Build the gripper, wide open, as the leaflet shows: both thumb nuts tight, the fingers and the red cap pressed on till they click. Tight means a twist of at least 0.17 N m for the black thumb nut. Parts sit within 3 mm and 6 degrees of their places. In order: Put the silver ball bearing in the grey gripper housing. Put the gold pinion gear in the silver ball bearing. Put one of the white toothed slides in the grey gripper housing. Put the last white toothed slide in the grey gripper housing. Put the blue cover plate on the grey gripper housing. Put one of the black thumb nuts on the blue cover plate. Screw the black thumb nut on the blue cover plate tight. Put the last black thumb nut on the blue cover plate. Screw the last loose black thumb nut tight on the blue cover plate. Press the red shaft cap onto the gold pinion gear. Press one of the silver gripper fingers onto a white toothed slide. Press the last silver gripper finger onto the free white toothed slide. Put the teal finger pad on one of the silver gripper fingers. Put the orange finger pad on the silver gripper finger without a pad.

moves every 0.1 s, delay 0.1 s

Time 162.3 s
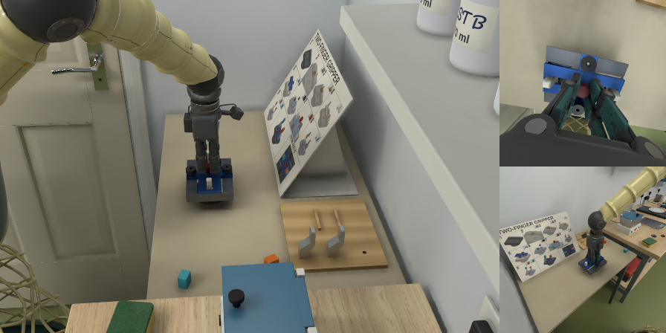C535 R473685518500600500498500400018e432557430

R499504500
R500505500
R500507500
R499507500
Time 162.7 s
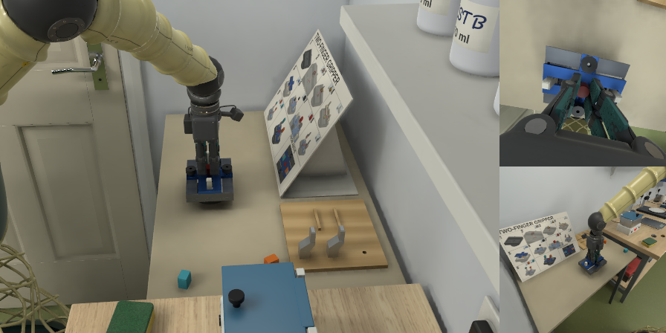C535 R473685518500600500498500400018e432557430

R499505500
R499503500
R499502500
hold
hold
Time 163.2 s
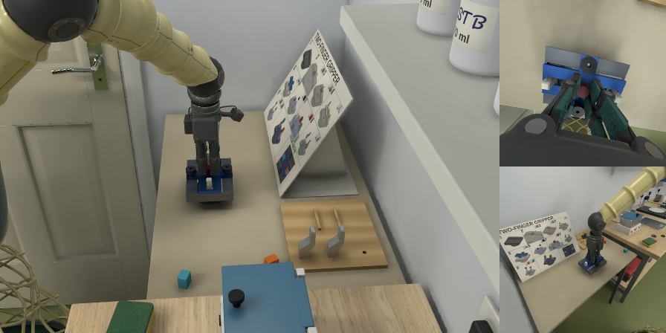C535 R473685518500600500498500400018e432557430

R500500500
hold
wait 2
R500500500500500500515
R500500500500500500511
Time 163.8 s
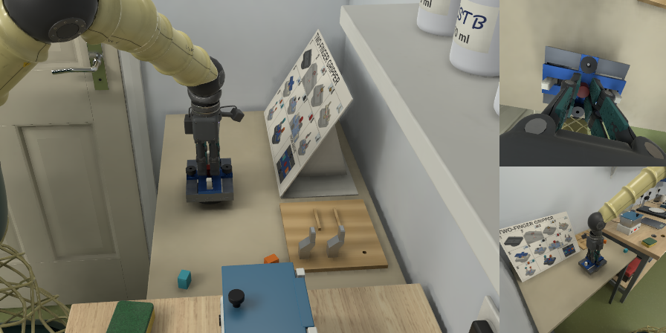C535 R473685518499600500498500400018e432557430

hold
hold
hold
hold
R499493501
